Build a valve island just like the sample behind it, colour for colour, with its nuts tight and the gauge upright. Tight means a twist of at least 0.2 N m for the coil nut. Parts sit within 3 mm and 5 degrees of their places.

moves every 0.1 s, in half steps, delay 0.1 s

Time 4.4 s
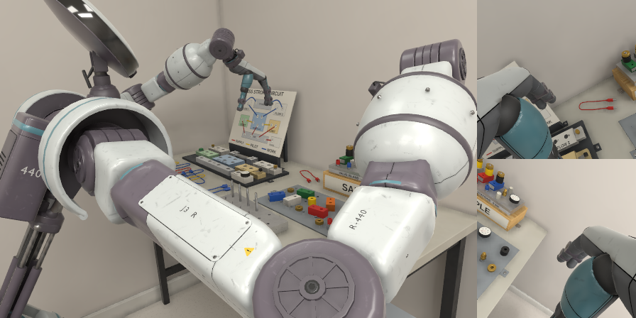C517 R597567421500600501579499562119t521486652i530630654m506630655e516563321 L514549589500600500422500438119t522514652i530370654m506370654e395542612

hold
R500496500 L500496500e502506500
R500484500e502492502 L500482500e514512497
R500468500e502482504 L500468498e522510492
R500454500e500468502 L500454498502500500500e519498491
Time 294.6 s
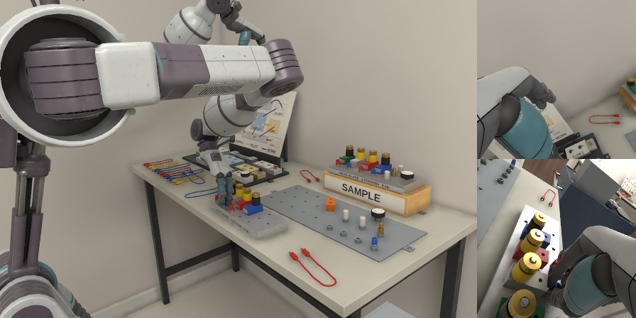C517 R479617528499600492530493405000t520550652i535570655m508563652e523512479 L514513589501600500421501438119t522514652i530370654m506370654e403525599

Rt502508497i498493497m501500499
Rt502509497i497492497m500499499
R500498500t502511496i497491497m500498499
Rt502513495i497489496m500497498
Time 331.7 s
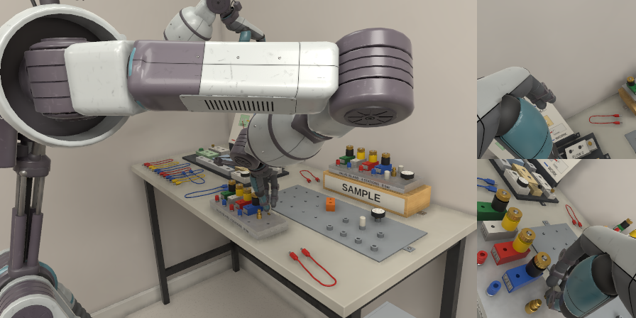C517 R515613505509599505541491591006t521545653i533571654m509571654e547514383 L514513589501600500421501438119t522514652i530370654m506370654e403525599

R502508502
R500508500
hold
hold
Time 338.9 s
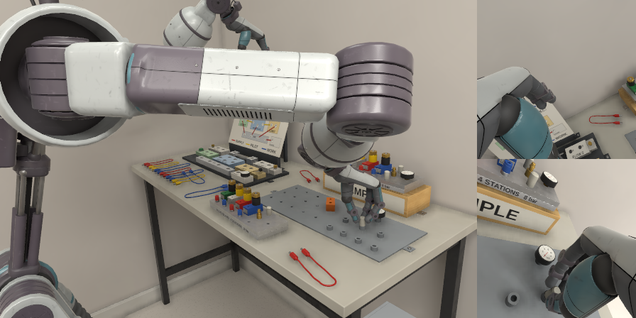C517 R581618485506600495600494504008t521542653i534570654m509571654e546518381 L514513589501600500421501438119t522514652i530370654m506370654e403525599

Rt501507498
R500498500m500497499
R500494500
R500490500
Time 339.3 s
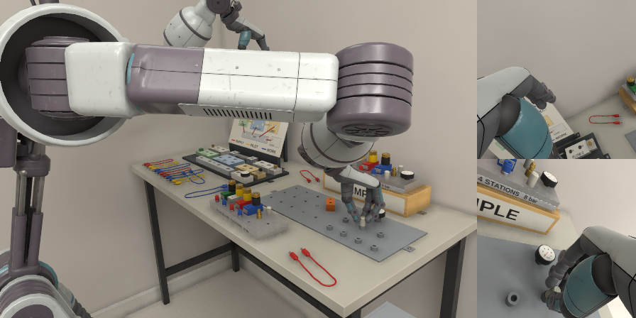C517 R581618485506600495600494504006t521544653i534570655m509572654e546518381 L514513589500600500421501438119t522514652i530370654m506370654e403525599

R500484500t501507498i499496499
R498480500
R494474502500502500500
R480474503500506500500
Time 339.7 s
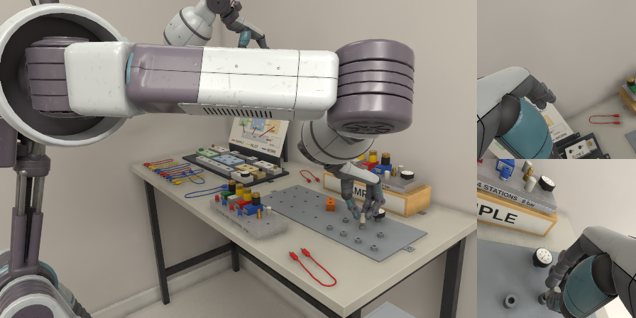C517 R581614485506600495600494504006t521544653i534569655m509572654e546516380 L514513589501600500421501438119t522514652i530370654m506370654e403525599

R456480507500508500500
R431488511500514500500t501508498i499495498
R407496515498518500500m499496498
R391500516498522500500e508512552
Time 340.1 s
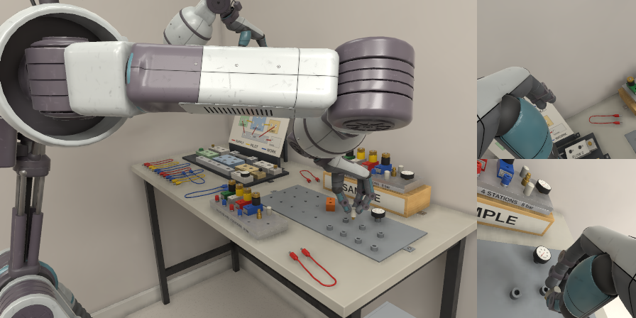C517 R570610487506600495600494496006t521544653i534569655m509572654e547517384 L514513589500600500421501438119t522514652i530370654m506370654e403525599

R385502516498524502500t502509498e508516562
R383502516498524502500m500497499e507522568
R383502516498524500500e503528574
R383500518498524500500e502514586
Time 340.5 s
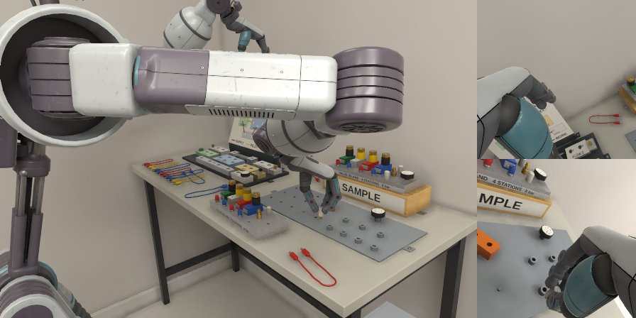C517 R549611489505600495598494481005t521545653i534569655m509571654e548520393 L514513589500600500421500438119t522514652i530370654m506370654e403525599

R381500519498524502500e502486606
R381502519498524502500e499464622
R383500518498524502500e491454631
R389500518496522502500e483448632
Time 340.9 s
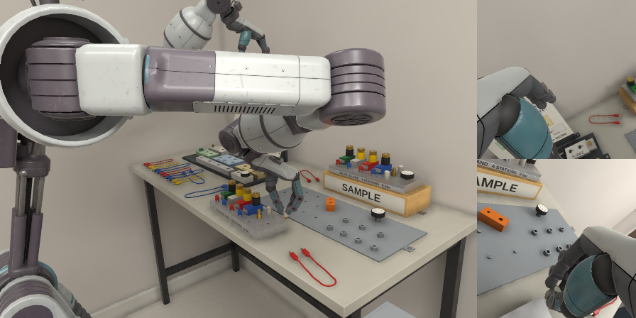C517 R524611493504600495593494465005t521545653i534569655m509572654e548519413 L514513589500600500421500438119t522514652i530370654m506370654e403525599

R399500515496520502500e477444628
R421498512498516502500e474444608
R446500506498512502500e476452580
R472500504498508502500e483466547
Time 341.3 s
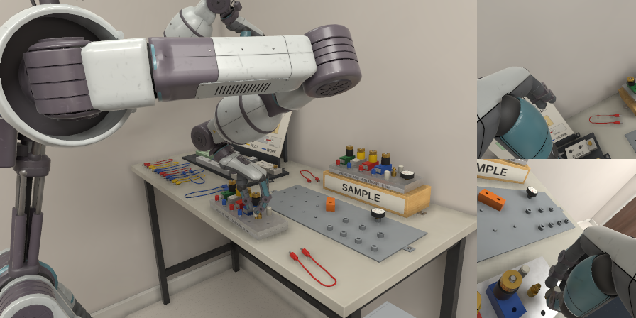C517 R501611496503600494587494451005t521545653i534569655m509572654e543505442 L514513589500600500421500438119t522514652i530370654m506370654e403525599

Re491484521
hold
hold
R500500500
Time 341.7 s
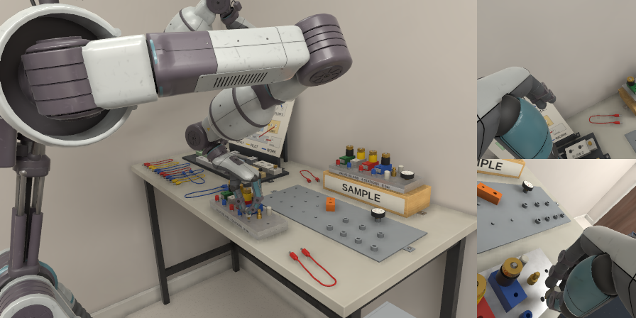C517 R499611496503600493586494449005t521545653i534569655m509572654e542503445 L514513589500600500421501438119t522514652i530370654m506370654e403525599

hold
hold
hold
hold
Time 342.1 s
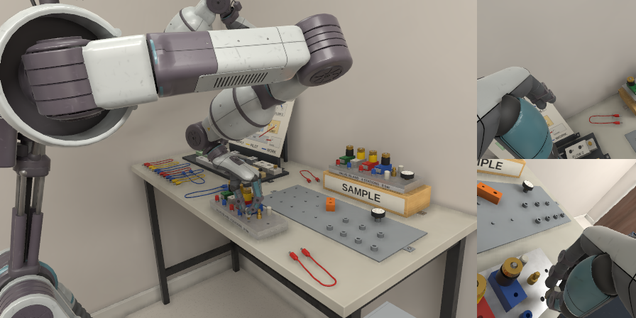C517 R499611496502600493586494449005t521545653i534569655m509572654e542503445 L514513589501600500421501438119t522514652i530370654m506370654e403525599

R500506502
R498512504502500500500
R498512504
R498506502
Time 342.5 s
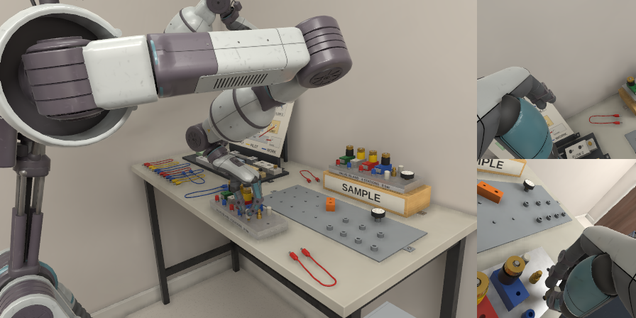C517 R499612496502600493586495449005t521545653i534569655m509572654e542504445 L514513589500600500421501438119t522514652i530370654m506370654e403525599

R500502500
R500502500
hold
hold
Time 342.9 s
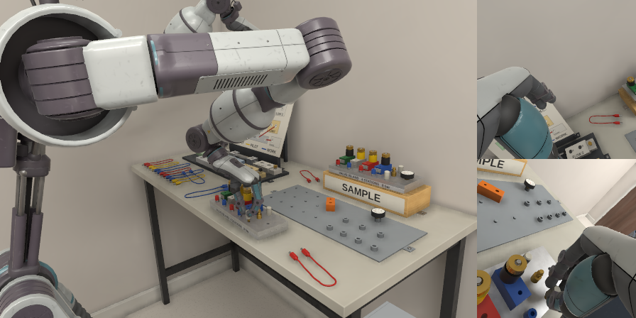C517 R499613496502600493586495449005t521545653i534569655m509572654e542505445 L514513589501600500421501438119t522514652i530370654m506370654e403525599

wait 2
R500502498
R502504496
R502508496
R502508498
R500510498
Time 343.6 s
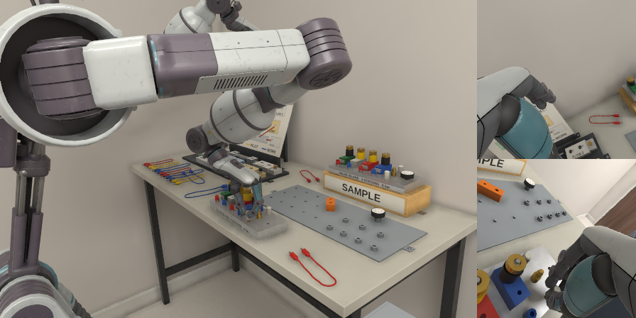C517 R499614496502600494586495449005t521545653i534569655m509572654e542505445 L514513589501600500421501438119t522514652i530370654m506370654e403525599

hold
hold
hold
R500506502t502510497m500495498
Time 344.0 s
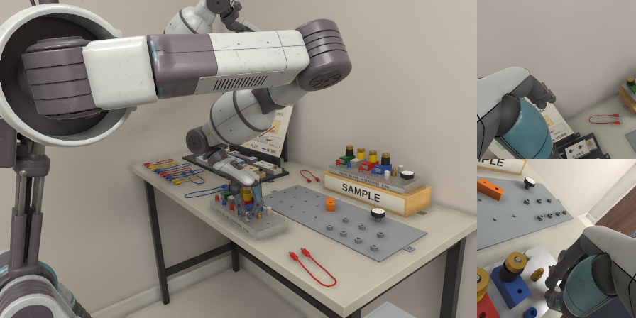C517 R499614496502600494586495449005t521545653i534569655m509572654e542506445 L514513589500600500421501438119t522514652i530370654m506370654e403525599

R500508502t503515495i498493498m499493497
R500514502t503516495
R500520500i498491497m499492497
R500524500
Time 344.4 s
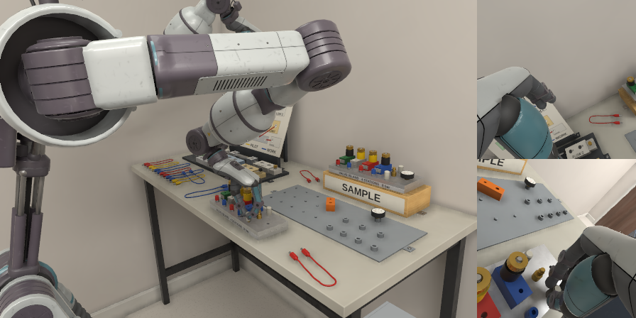C517 R499615496502600494586495449003t521546653i534569655m508571654e542506445 L514513589501600500421501438119t522514652i530370654m506370654e403525599

R502524498
R502520498
hold
hold
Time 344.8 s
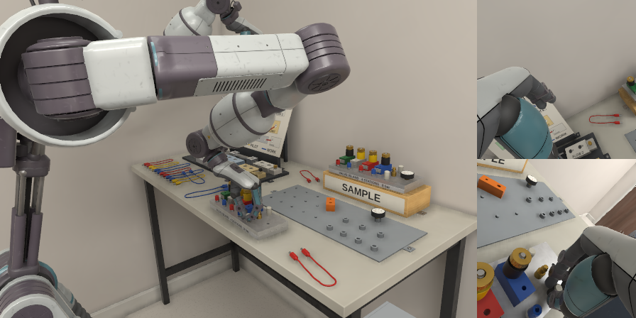C517 R499617496503600494586495449002t521547652i534569655m508569653e541508446 L513513589501600500421501438119t522514652i530370654m506370654e403525599

hold
R502508498
R502502498
R502500498
R502498498
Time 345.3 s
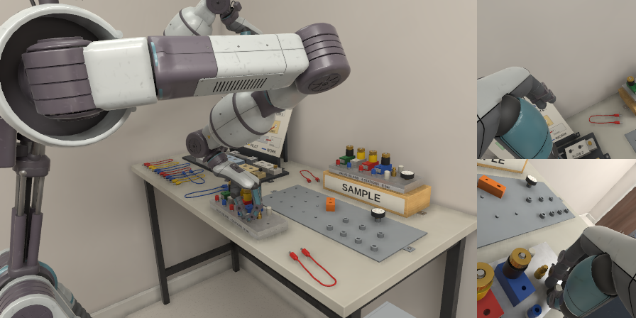C517 R499617496502600494586495449002t522547653i534569655m508569653e542508446 L514513589500600500421501438119t522514652i530370654m506370654e403525599

hold
hold
R502498500
hold
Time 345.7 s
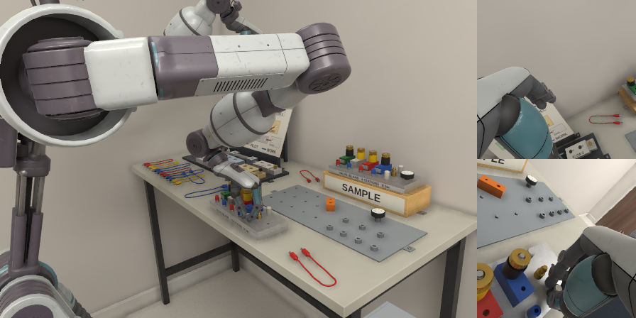C517 R499616496502600494586495449002t522547653i534569655m508569653e542507446 L514513589501600500421501438119t522514652i530370654m506370654e403525599

Rt501511496i498493497m500496498
R500500498t500504499i499498499m500499499
Rt500499500i500501500m500501500
hold
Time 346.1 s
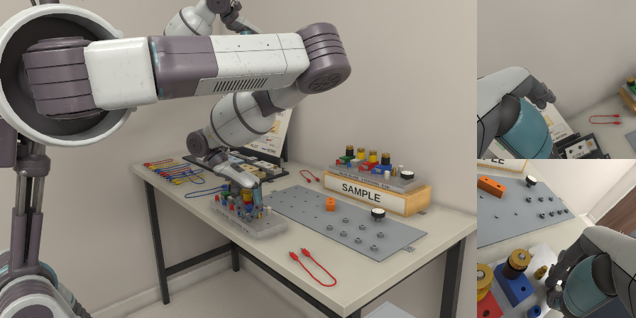C517 R499616496502600494586495449004t521546653i534570655m508570654e542507445 L514513589501600500421501438119t522514652i530370654m506370654e403525599

Rt500499500i500501500m500501500
Rt500499500i500501500m500501500
R500498500t500497500i500503500m500504500
R500486500t500494499i500507499m500507500
R502472500t500494500i499507499m501508500
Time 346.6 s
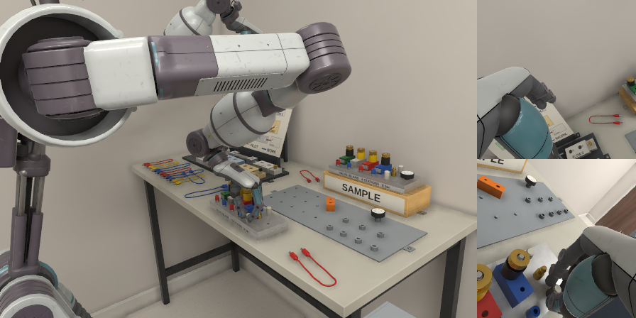C517 R499616496502600493586495449010t521543653i535573655m508573654e542507445 L514513589501600500421501438119t522514652i530370654m506370654e403525599

R506460502t500497501i499504500m501504501
R516458501500498500500m501500501
R538472499500494500500t500501500i500499500
R564488497500488500500
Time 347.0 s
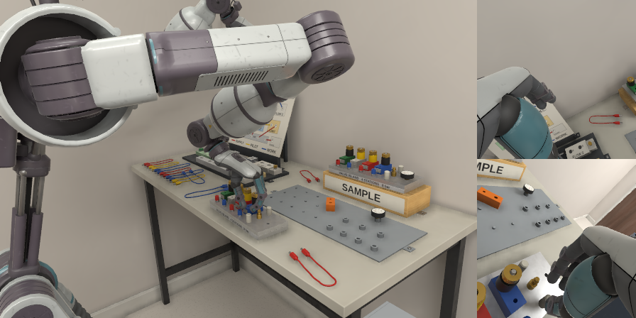C517 R502608496503600494586495450019t521538654i534578655m509578655e543502443 L514513589501600500421501438119t522514652i530370654m506370654e403525599

R590498498500484500500i500499500
R610500498502482500500e515466431
R616500498504482500500e513468427
R616498498504480500500
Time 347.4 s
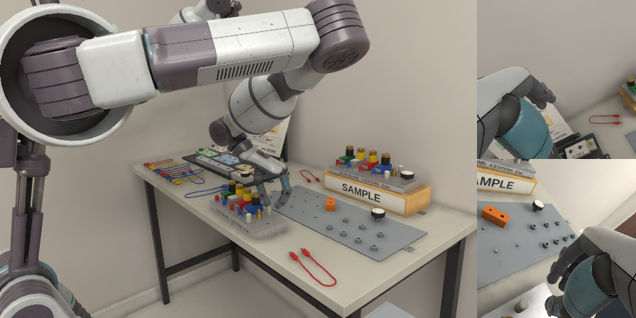C517 R522607496503600494592495460018t521539653i534577655m509577655e546496431 L514513589501600500421501438119t522514652i530370654m506370654e403525599

R616500498502478500500e514504413
R618500498504480498500e514518409
R618502496504480498500e510532411
R620500497504480500500e506526419
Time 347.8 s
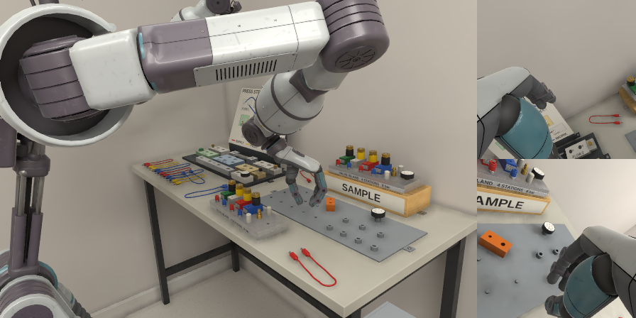C517 R549607496503600496597496476018t521539653i534577655m509577655e549496410 L514513589501600500421501438119t522514652i530370654m506370654e403525599

R620500497504480500500e501512434
R618500498504480498500
R618496500504480498500
R614504500504480500500
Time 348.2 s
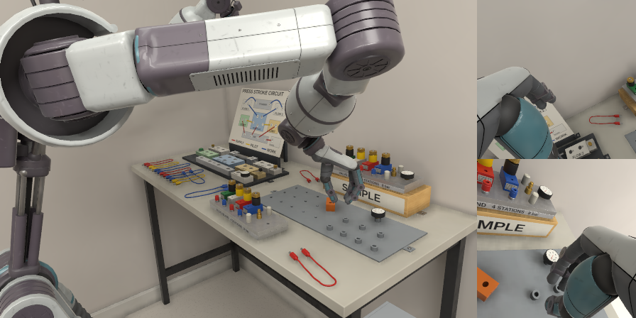C517 R575607496503600497599497491018t521539653i534577655m509577655e549498399 L514513589501600500421501438119t522514652i530370654m506370654e403525599

R606512498504480500500
R594518499504484500500e501522480
R568524499504488498500e501538482
R540524499504492498500e501534486
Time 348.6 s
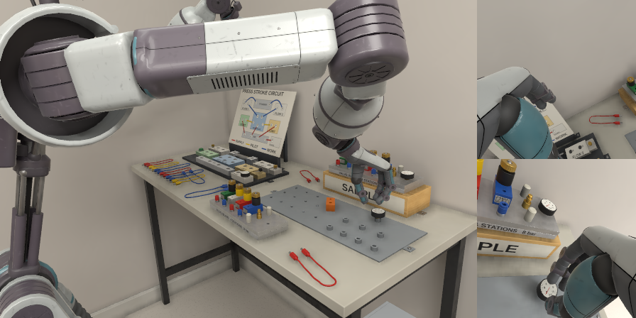C517 R594610496503600499600497502018t521539653i534577655m509577655e549502395 L514513589500600500421501438119t522514652i530370654m506370654e403525599

R518516499e500518494
Re500506500
hold
hold
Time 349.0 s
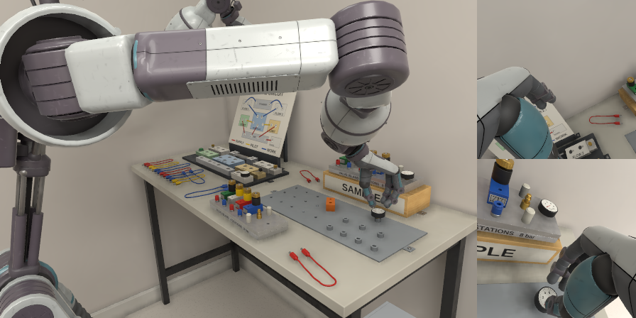C517 R597612496503600500600497504018t521539653i534577655m509577655e549504394 L514513589501600500421501438119t522514652i530370654m506370654e403525599

R500502500500500500500
hold
R500500500
hold
hold
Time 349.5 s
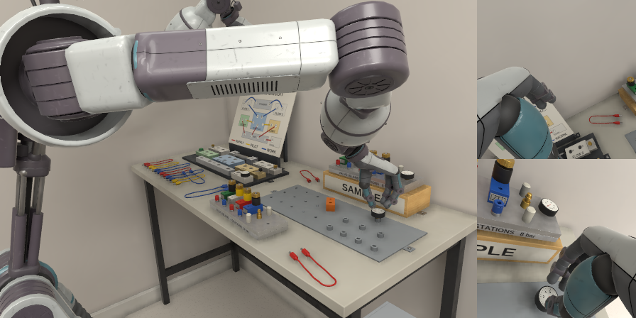C517 R597612496503600500600497504018t521539653i534577655m509577655e549504394 L514513589500600500421501438119t522514652i530370654m506370654e403525599

hold
Rt500496500i500504500m500504500
R500502500t500492500i500507500m500507500
Rt500490500i500510500m500510500
Rt500491500i500509500m500509500
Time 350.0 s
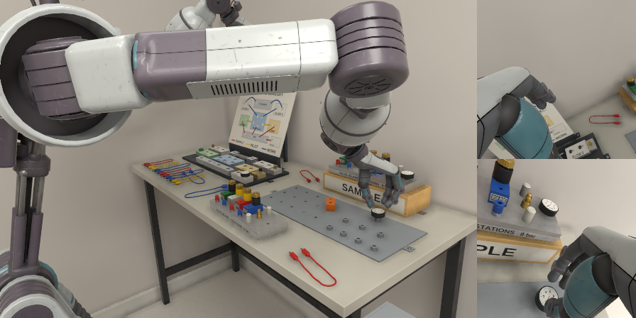C517 R597613496503600500600497504031t521532653i534584655m509584655e549504394 L514513589500600500421501438119t522514652i530370654m506370654e403525599

Rt500494500
hold
hold
hold
R500502500
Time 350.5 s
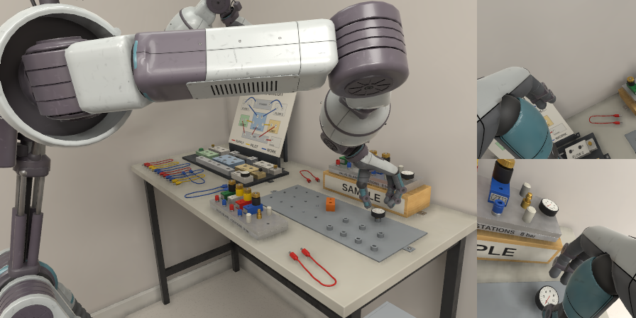C517 R596613496503600500600497504043t521527653i534590655m509590655e549504394 L514513589501600500421501438119t522514652i530370654m506370654e403525599

hold
R500502500
R500502500
hold
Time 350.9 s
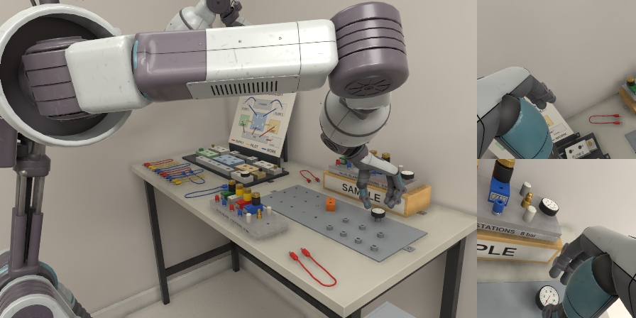C517 R597613496503600500600497504043t521527653i534590655m509590655e549504394 L514513589501600500421501438119t522514652i530370654m506370654e403525599

R500502500
R500506500
R500512500
R500516500
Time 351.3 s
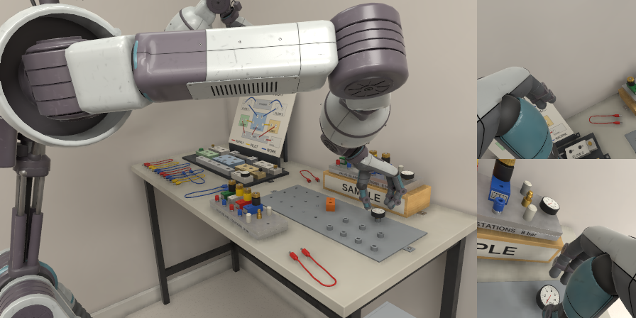C517 R596614496503600500600497504043t521527653i534590655m509590655e549505394 L514513589501600500421501438119t522514652i530370654m506370654e403525599

R500520500
R500520500
R500518500
R500510500
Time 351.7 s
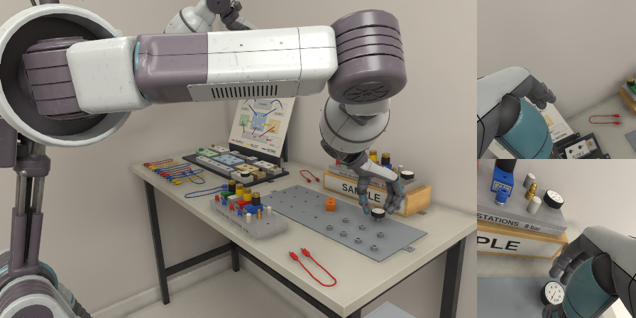C517 R596618496503600500600497504043t521527653i534590655m509590655e549507395 L514513589500600500421501438119t522514652i530370654m506370654e403525599

hold
hold
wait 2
Rt500504500i500496500m500496500
Rt500505500i500495500m500495500
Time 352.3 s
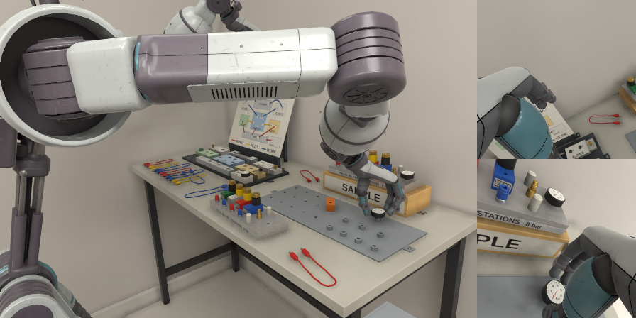C517 R596619496503600500600497504043t521527653i534589655m509589655e549508396 L514513589501600500421501438119t522514652i530370654m506370654e403525599

Rt500505500i500495500m500495500
Rt500504500i500495500m500495500
Rt500499500i500498500m500499500
Rt501504499i500498499m500498499
Rt501510498i499496499m500496498
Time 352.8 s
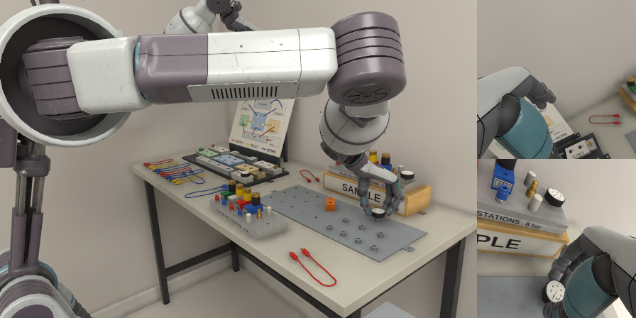C517 R596619496503600500600497504034t521530653i534584655m509584655e549508396 L514513589501600500421501438119t522514652i530370654m506370654e403525599

Rt501515497i499495499m500494498
R500498500i499494499
R500494500t501514497i499493498m499493498
R500490500
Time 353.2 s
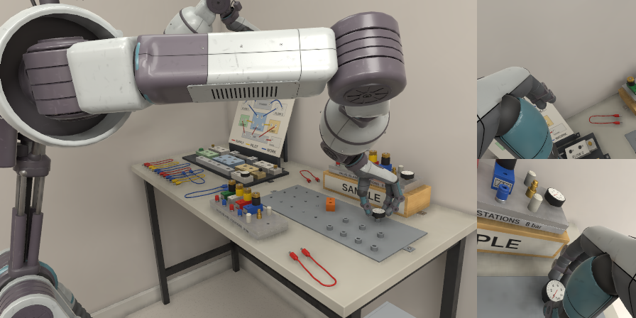C517 R596619496503600500600497504032t521532653i534584655m509584654e549508395 L514513589500600500421501438119t522514652i530370654m506370654e403525599

R500484500
R498478500m500493498
R494472500
R478474498
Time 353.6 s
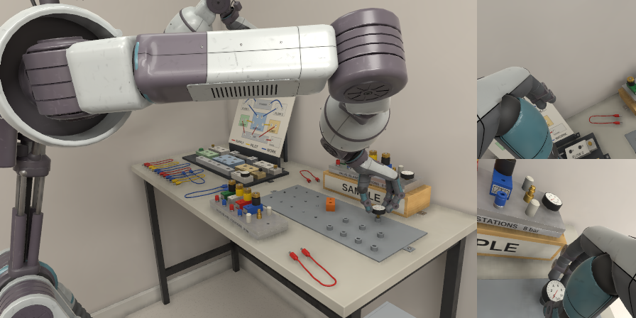C517 R596615496503600500600497504032t521532653i533583654m508584654e549506394 L514513589501600500421501438119t522514652i530370654m506370654e403525599

R456480497
R430486497500502500500
R406494497
R391500494e500494498
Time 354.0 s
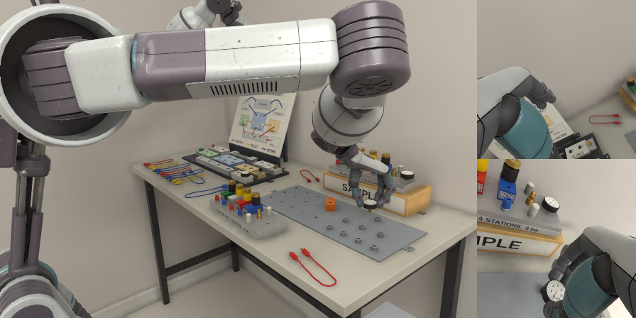C517 R588611495504600501600496503032t521531653i533583654m509584654e549504391 L514513589500600500421501438119t522514652i530370654m506370654e403525599

R383502494498502502500
R381500494
R381502494498502502500
R383502494
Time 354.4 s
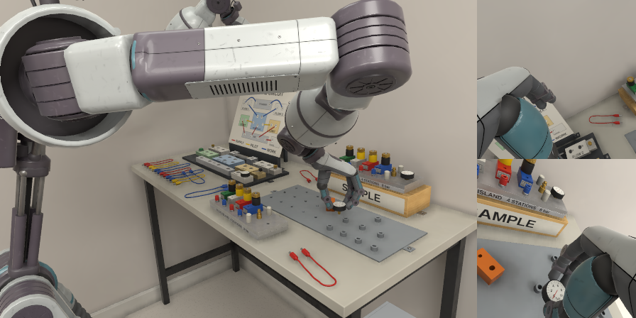C517 R564611494504600501600496502032t521531653i533583654m509584654e549504391 L514513589500600500421501438119t522514652i530370654m506370654e403525599

R381502494498502502500e502506534
R381502494e503508542
R381502496498502500500e502514550
R387502496498504502500e502520552
